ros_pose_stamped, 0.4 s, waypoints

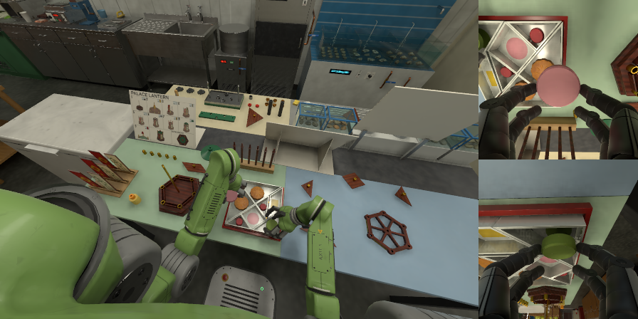R 353 -58 916, -1 48 -88, -100 -2 0, 47, tips 18 -30 147, 18 33 147, -18 29 146, -18 -29 146. L 423 130 1010, 17 0 -99, 0 100 0, 56, tips 18 36 146, 18 -37 147, -18 -33 146, -18 33 146. Base. Camera 104 18 1657, 59 15 -79, 24 -97 0
right_pose: {position: {x: 0.3527, y: -0.0575, z: 0.9163}, orientation: {x: -0.693, y: 0.677, z: 0.177, w: 0.175}}
right_gripper: {position: 0.0470}
right_thumb: {thumb_x: 0.0181, thumb_y: -0.0300, thumb_z: 0.1469}
right_index: {index_x: 0.0184, index_y: 0.0330, index_z: 0.1467}
right_middle: {middle_x: -0.0184, middle_y: 0.0289, middle_z: 0.1464}
right_ring: {ring_x: -0.0184, ring_y: -0.0294, ring_z: 0.1464}
left_pose: {position: {x: 0.4228, y: 0.1296, z: 1.0102}, orientation: {x: 0.000, y: 0.996, z: -0.002, w: 0.087}}
left_gripper: {position: 0.0561}
left_thumb: {thumb_x: 0.0182, thumb_y: 0.0356, thumb_z: 0.1465}
left_index: {index_x: 0.0184, index_y: -0.0365, index_z: 0.1467}
left_middle: {middle_x: -0.0184, middle_y: -0.0328, middle_z: 0.1460}
left_ring: {ring_x: -0.0184, ring_y: 0.0331, ring_z: 0.1461}
base: {forward: 0.0000, left: 0.0000, turn_left: 0.000}

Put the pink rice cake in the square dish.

right_pose: {position: {x: 0.3518, y: -0.0576, z: 0.9153}, orientation: {x: -0.694, y: 0.679, z: 0.172, w: 0.169}}
right_gripper: {position: 0.0537}
right_thumb: {thumb_x: 0.0181, thumb_y: -0.0339, thumb_z: 0.1470}
right_index: {index_x: 0.0184, index_y: 0.0366, index_z: 0.1467}
right_middle: {middle_x: -0.0184, middle_y: 0.0328, middle_z: 0.1464}
right_ring: {ring_x: -0.0184, ring_y: -0.0332, ring_z: 0.1464}
left_pose: {position: {x: 0.4233, y: 0.1292, z: 1.0100}, orientation: {x: -0.003, y: 0.996, z: -0.002, w: 0.089}}
left_gripper: {position: 0.0400}
left_thumb: {thumb_x: 0.0182, thumb_y: 0.0331, thumb_z: 0.1458}
left_index: {index_x: 0.0184, index_y: -0.0333, index_z: 0.1462}
left_middle: {middle_x: -0.0184, middle_y: -0.0322, middle_z: 0.1461}
left_ring: {ring_x: -0.0184, ring_y: 0.0333, ring_z: 0.1461}
base: {forward: 0.0000, left: 0.0003, turn_left: 0.000}
